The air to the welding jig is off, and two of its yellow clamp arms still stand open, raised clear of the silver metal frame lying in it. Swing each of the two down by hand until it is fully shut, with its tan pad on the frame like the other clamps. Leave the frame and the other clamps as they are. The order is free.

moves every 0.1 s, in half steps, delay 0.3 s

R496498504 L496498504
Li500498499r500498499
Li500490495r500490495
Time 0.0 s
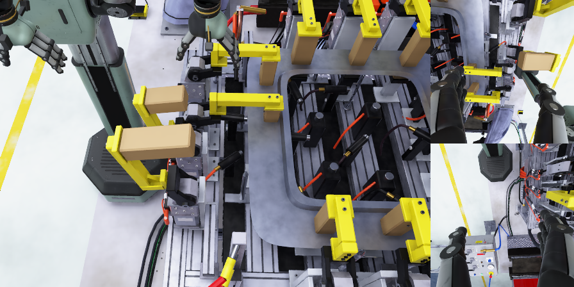C559 R379681420501600500600499497126t500425645i523574647m500574647r477574647e315614472 L496676419499600500400499502126t500576645i523426647m500426647r477426647e436615467

R498500502 Li500486493r500486493
L498498502i500480489r500480489
Li500485491r500485491
Li500487491r500487491
Li500490492r500490492
R496498504
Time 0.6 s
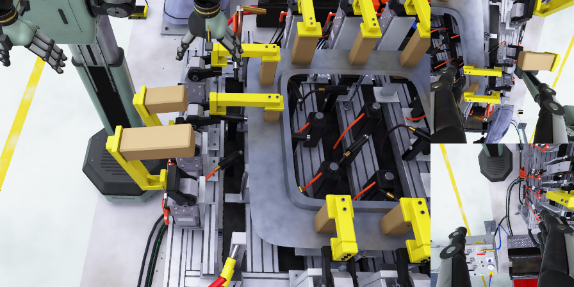C559 R379681420501600500600499497126t500425645i523574647m500574647r477574647e316614472 L496676419499600500400499502126t500576645i523413640m500426647r477413640e437615467

hold
L486500505500494500500t500498501i500499499m500503501r500499499
L472506504500486500500t500493503i500502502m500511504r500502502e472494506
L458508502500480500500t500497500i500500499m500503500r500500499e461490512
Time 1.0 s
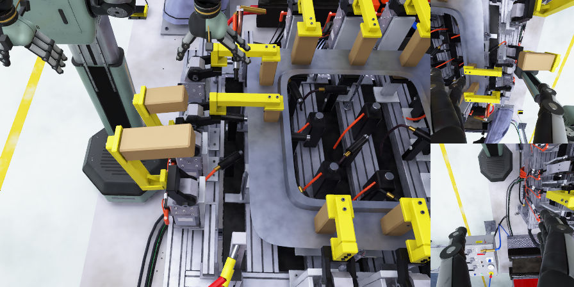C559 R379681420501600500600499497126t500425645i523574647m500574647r477574647e316614472 L496676419499600500400499502126t500576645i523399630m500426647r477399630e437615467

L452508503500478500500t500495502i500501501m500508503r500501501e461488514
L450510505502476500500t500487504i500503502m500521504r500503502e461490510
L450514505502474502500t500501498i500498498m500498498r500498498
L450516503500472502500t500500498m500495497
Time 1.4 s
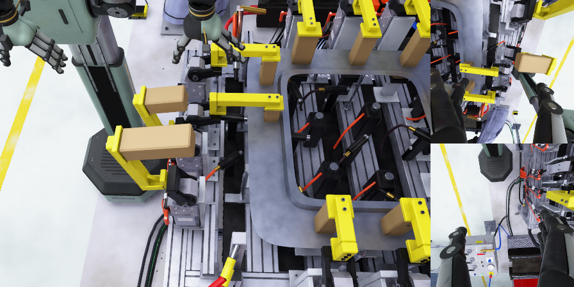C559 R379681420501600500600499497126t500425645i523574647m500574647r477574647e316614472 L491677419499600500400499491121t500571646i523398630m500432648r477398630e429613469

L450518501502470502500m500491495
L448518501502470502500t500499498m500498498
L444516501502468502500t500496499m500502499
L444516503502466502500t500494499m500504499
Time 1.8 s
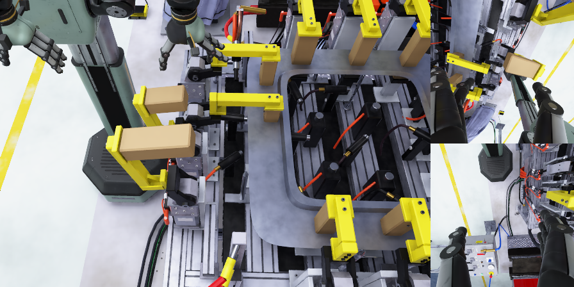C559 R378681420501600500600499497126t500425645i523574647m500574647r477574647e316614472 L481680419498600501403498474113t500568647i523401633m500437649r477401633e421612470

L448516503500466502500t500495500m500504500
L452516503500466502500t500493500m500504500
L452520503502466502500t500492500m500505500e468506496
L454522503502464502500t500491500m500508500e467508492
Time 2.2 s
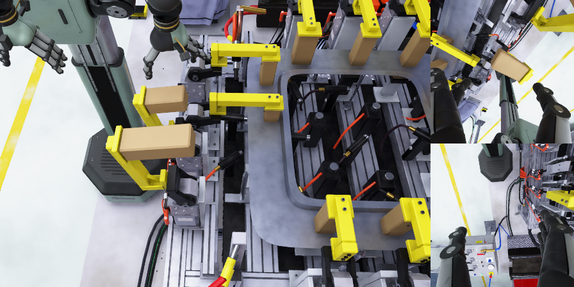C559 R379681420501600500600499497126t500425645i523574647m500574647r477574647e316614472 L469685419496600502414497448109t500564645i523400632m500438647r477400632e411612473

L454522501502464502500t500492500m500505500e474506499
L458522500502464502500t500493500m500505500e476504501
L462522502502466502500t500494500m500505500e475508491
L464522504502466502500t500494500m500508500e480508495
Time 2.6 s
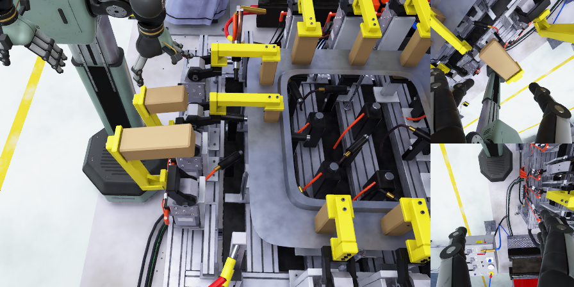C559 R379681421501600500600499497126t500425645i523574647m500574647r477574647e316614472 L460689419494600501429497430097t500557645i523400632m500443647r477400632e406613472

L466522502500466502500t500494500m500505500e491500511
L470520502500468502500t500493500m500505500e495496516
L476518505502470502500t500494500m500505500e499494514
L480520505502472502500t500494500m500505500e501496512
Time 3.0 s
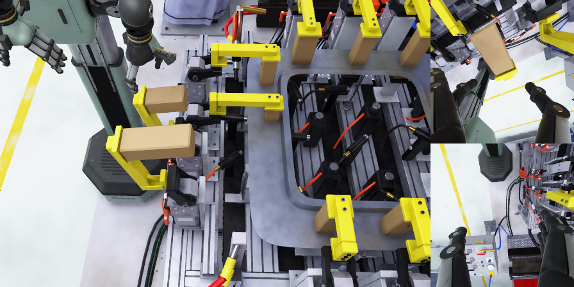C559 R379681420501600500600499497126t500425645i523574647m500574647r477574647e316614472 L451695418493600502450498413084t500551645i523400632m500449647r477400632e400614472

L480520505500472502500t500501500m500505500e503496512
L482518503500474500500t500501500m500505500e503496510
L486516503502476500500t500499500
L488516505502476502500m500505500
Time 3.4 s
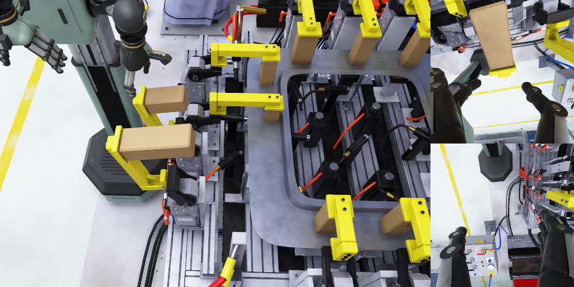C559 R379681421501600500600499497126t500425645i523574647m500574647r477574647e316614472 L446699418491600501472498404072t500544645i523400632m500455647r477400632e399613476

L490514505500478502500t500488499i500500499m500517498r500500499
L492508504500486500500t500499500i500497498m500501500r500497498
Lt500499499i500496496m500497500r500496496
Lt500503500i500497498r500497498
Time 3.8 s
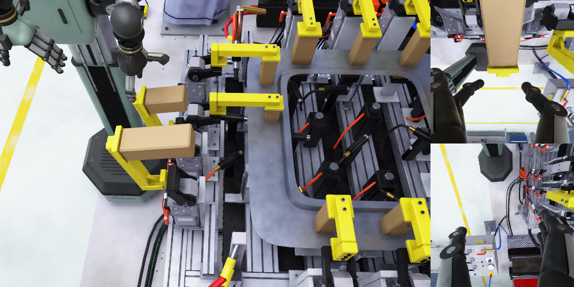C559 R379681420501600500600499497126t500425645i523574647m500574647r477574647e316614472 L443704419490599500491499400067t500544645i523400632m500460647r477400632e399613477

L498498502i500496496r500496496
Lm500498500
Li500498498r500498498
hold
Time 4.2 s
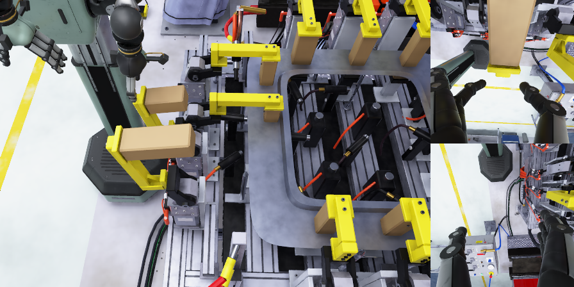C559 R379681420501600500600499497126t500425645i523574647m500574647r477574647e316614472 L442705419490599500498499400061t500541645i523400632m500462646r477400632e399613478

L496498506
hold
hold
hold
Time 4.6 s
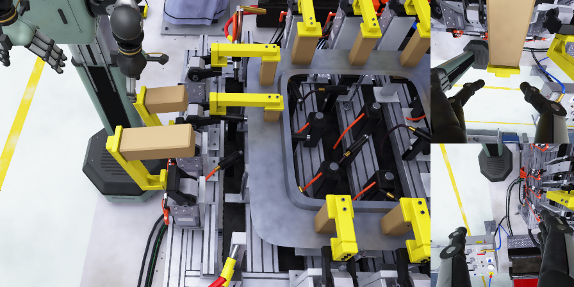C559 R379681420501600500600499497126t500425645i523574647m500574647r477574647e316614472 L442705419490599500497499400063t500542645i523397629m500461646r477397629e399613477

L494504502
L494512502e504498502
L494518504e506498504
L494520504e504498500
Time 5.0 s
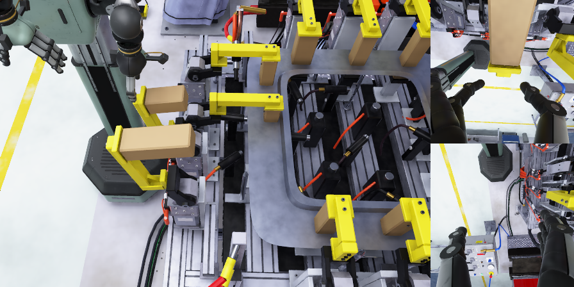C559 R379681420501600500600499497126t500425645i523574647m500574647r477574647e316614472 L442705419490599499497499400064t500542645i523397629m500460646r477397629e398613478

L492522504500500498500e500500496
L494526504500500496500t500498500m500502500e498502494
L496528504m500503500e495504490
L496528504500500496500t500491499i500504503m500514498r500504503e500504492
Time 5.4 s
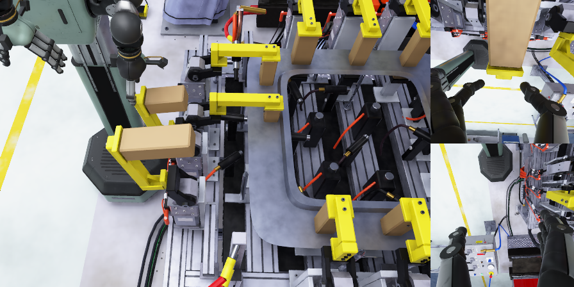C559 R379681420501600500600499497126t500425645i523574647m500574647r477574647e316614472 L441710419490599500498499400064t500542645i523397629m500460646r477397629e399613478

L500528502t500498500i500500501m500502500r500500501e504502492
L502524502498500496500t500495500m500503501e505502490
L504522502498500496500t500494500i500500501m500507500r500500501e499504486
L502522502500500496500t500490498i500505504m500515497r500505504e497506484
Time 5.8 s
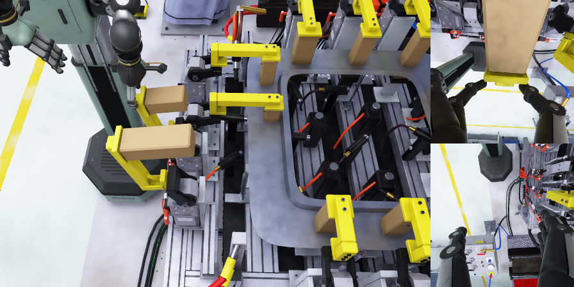C559 R378681420501600500600499497126t500425645i523574647m500574647r477574647e316614472 L441716419492600500497500400053t500538645i523399630m500467646r477399630e399613477

L500514502t500487497i500506505m500518495r500506505
Lt500501500i500498498m500494501r500498498
Lt500505501m500488502
Lt500506502m500487503
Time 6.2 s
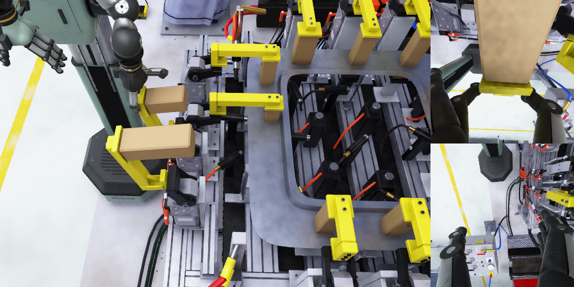C559 R378681420501600500600499497126t500425645i523574647m500574647r477574647e316614472 L442721419495600499497499400038t500532644i523401632m500476645r477401632e399614475

Lt500505501m500494501
Lm500499500
Lt500496500m500505500
Lt500495500
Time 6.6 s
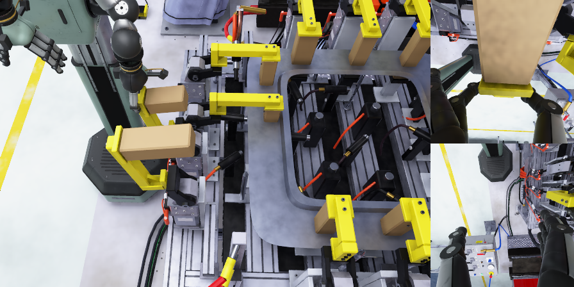C559 R379681421501600500600499497126t500425645i523574647m500574647r477574647e316614472 L442721419495600499497499400051t500535645i523398629m500466647r477398629e399614474

Lm500505500
Lt500494500m500505500
Lt500494500m500506500
Lt500494500m500506500
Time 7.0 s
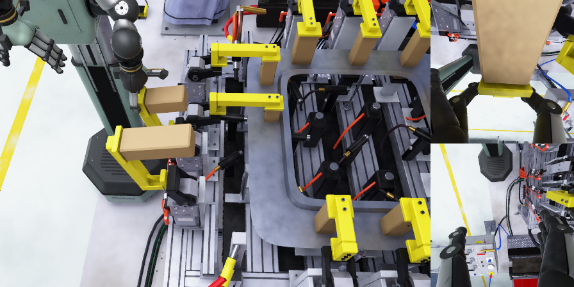C559 R378681420501600500600499497126t500425645i523574647m500574647r477574647e316614472 L442721419495600499497499400046t500533645i523398629m500470647r477398629e399614474

Lt500494500m500506500
Lt500499500m500506500
Lt500493498m500509497
Lt500480493i500504503m500528488r500504503
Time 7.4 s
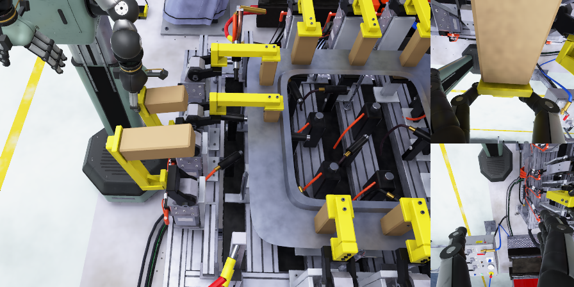C559 R378681420501600500600499497126t500425645i523574647m500574647r477574647e316614472 L442721419495600499497499400036t500530646i523398629m500476647r477398629e399614474

Lt500467486i500506505m500542476r500506505
Lt500464483i500506505m500546471r500506505
Lt500464483i500506505m500546471r500506505
Lt500465484i500506505r500506505
Li500507505r500507505
Li500507504r500507504
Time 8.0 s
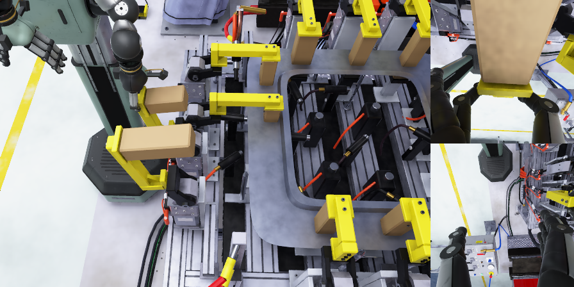C559 R378681420501600500600499497126t500425645i523574647m500574647r477574647e316614472 L442722419495600500497499400031t500527645i523403634m500479646r477403634e399614474

Li500507504r500507504
L502494504i500507504r500507504
L506492502i500507504r500507504
L512488501i500507504r500507504
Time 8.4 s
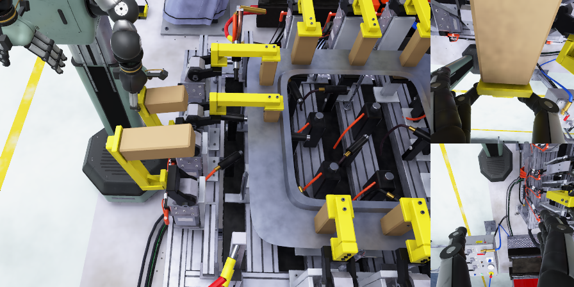C559 R378681420501600500600499497126t500425645i523574647m500574647r477574647e316614472 L442722419495600500497499400031t500527645i523410639m500479646r477410639e399614474

L522484501498498498500i500506503r500506503e504502492
L532478500e499504486
L544472500e505502486
L552470499e509502485
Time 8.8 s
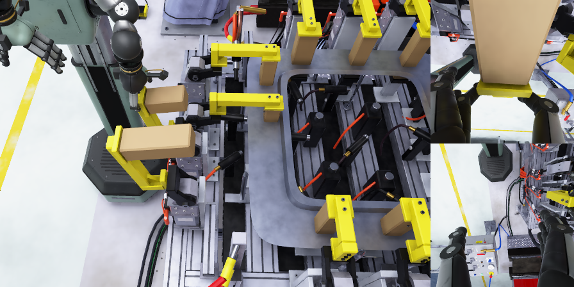C559 R378681420501600500600499497126t500425645i523574647m500574647r477574647e316614473 L442722419495600500496500400031t500527645i523418643m500479646r477418643e399614474

R508500506 L556470501e507504484
L558470501496498496500e509504483
L560470501
L562470501498498496500
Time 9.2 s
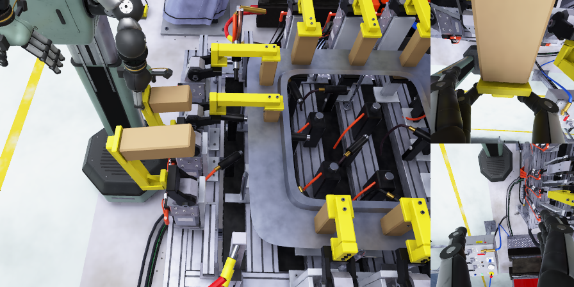C559 R377681420502600500600498497126t500425645i523574647m500574647r477574647e316614472 L446719419495600500496500400031t500527645i523421645m500478646r477421645e399615470

L566472500
L568474500498498496500
L566476500
R508498504 L564478500498498494500e519508479
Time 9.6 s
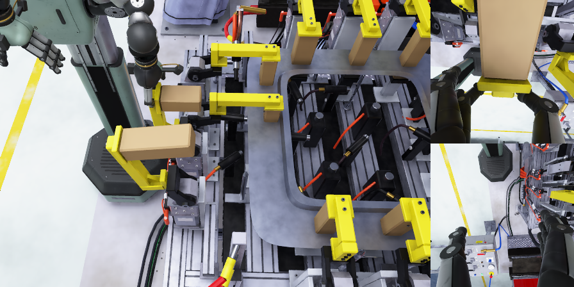C559 R377681420502600500600498497126t500425645i523574647m500574647r477574647e316614472 L455715418496600500496500400031t500527645i523421645m500478646r477421645e403615467

L564482500e517510473
L562484501
L562486501498498496500
L562490501
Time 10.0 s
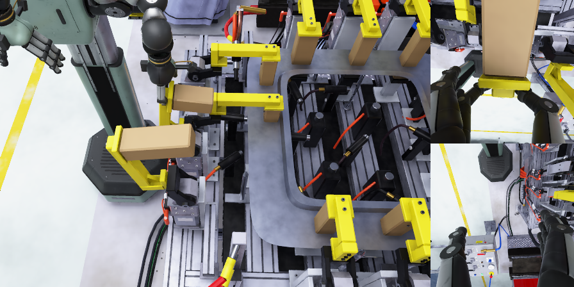C559 R377681420502600500600498497126t500425645i523574647m500574647r477574647e316614472 L464713418496600500496500400031t500527645i523421645m500478646r477421645e407616465

L562490501
R508500504 L552492501498498496500
L536494502
L522494503
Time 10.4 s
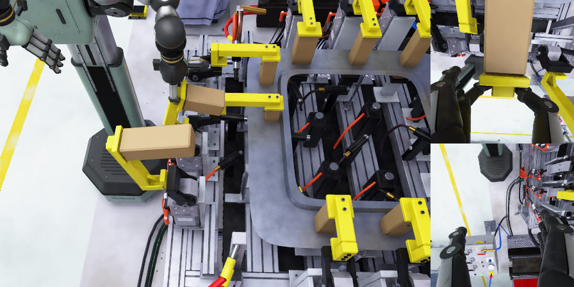C559 R377681420502600500600498497126t500425645i523574647m500574647r477574647e316614472 L473711418497600500496500400031t500527645i523421645m500478646r477421645e412617461

hold
hold
L524494503
L534496502500498496500
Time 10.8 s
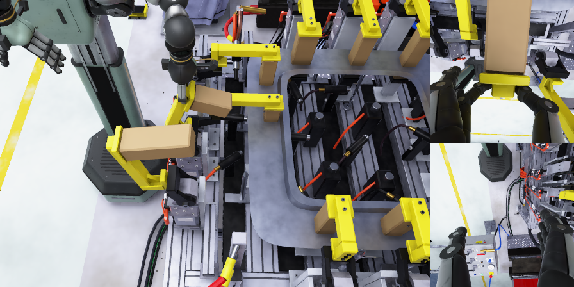C559 R378681420501600500600499497126t500425645i523574647m500574647r477574647e316614472 L478711418498600499497499400031t500527645i523421645m500478646r477421645e415617460

L544498502
L550498499498498496500
L558502501
L562506501
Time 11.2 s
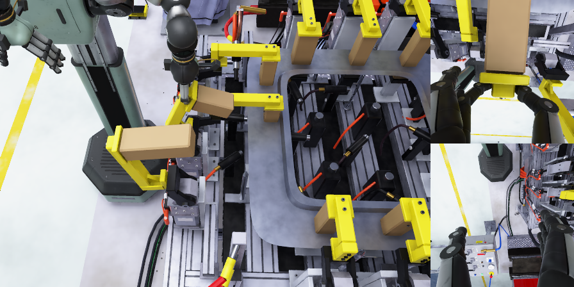C559 R377681420502600500600498497126t500425645i523574647m500574647r477574647e316614472 L480711417499600500497500400031t500527644i523421645m500478646r477421645e418618459

L566508498
L566510496
L566512498
L564512500
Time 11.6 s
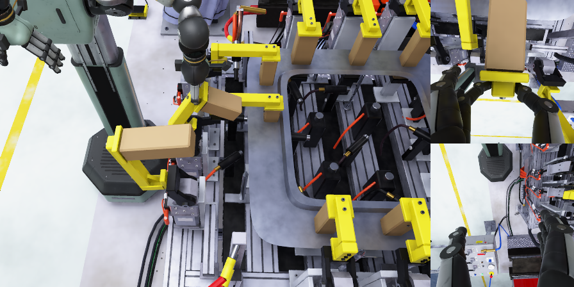C559 R377681421502600500600498497126t500425645i523574647m500574647r477574647e316614472 L488712417499600499496499400031t500526644i523421645m500478646r477421645e423619457

L562514503
L562516503
L560520501e536516490
L560524499e535518488
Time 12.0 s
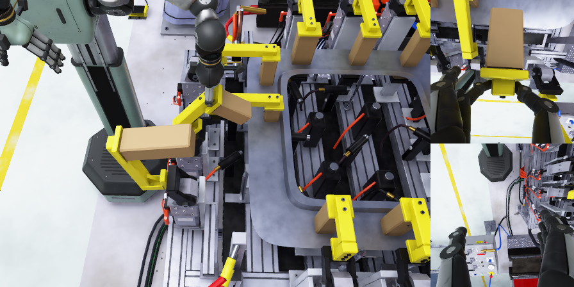C559 R377681421502600500600498497126t500425645i523574647m500574647r477574647e316614472 L497714417498600499496499400031t500526644i523421645m500478646r477421645e431621455

L556524501e533520486
L556526501e531520484
L556528501e533522484
L556530501e535524486
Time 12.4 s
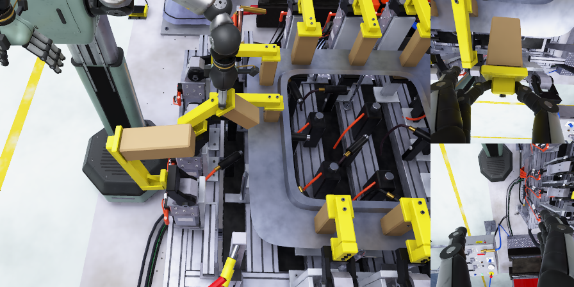C559 R377681421502600500600498497126t500425645i523574647m500574647r477574647e316614472 L507717417498600499496499400031t500526644i523421645m500478646r477421645e442624454

L554532501
L552532501
L548532501
L546532501
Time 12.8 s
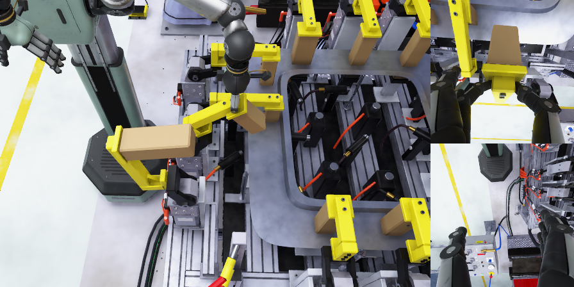C559 R378681420502600500600498497126t500425645i523574647m500574647r477574647e316614472 L515722416499600499497499400031t500526644i523421645m500478646r477421645e448627452

L544536500
L544538500
L542540502
L540542502
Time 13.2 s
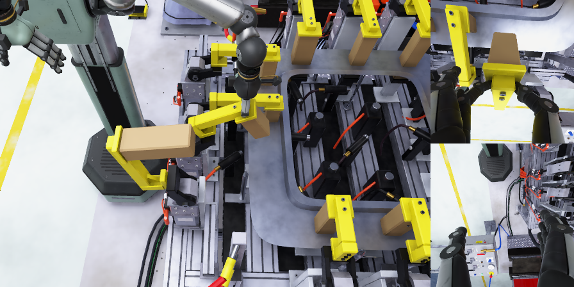C559 R378681421501600500600499497126t500425645i523574647m500574647r477574647e316614472 L524728416499600499497499400031t500526644i523421645m500478646r477421645e457633451

L538542502
L534542502
L528538502
L524534501
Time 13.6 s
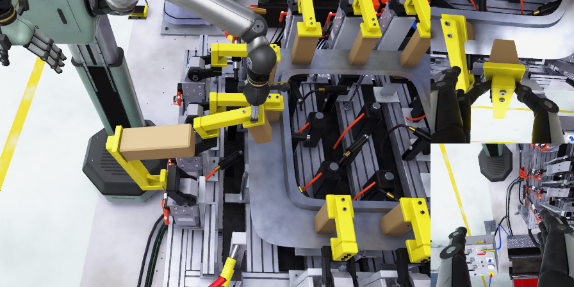C559 R378681421501600500600499497126t500425645i523574647m500574647r477574647e316614472 L530734416499600499497499400031t500526644i523421645m500478646r477421645e462637450

L522532501
L520530501
L516528501
L514526503
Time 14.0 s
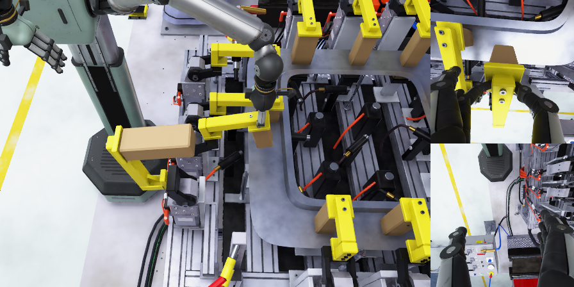C559 R378681421501600500600499497126t500425645i523574647m500574647r477574647e316614472 L536741416499600499497499400031t500526644i523421645m500478646r477421645e467642449

L512524501
L508520502
L504514502
hold
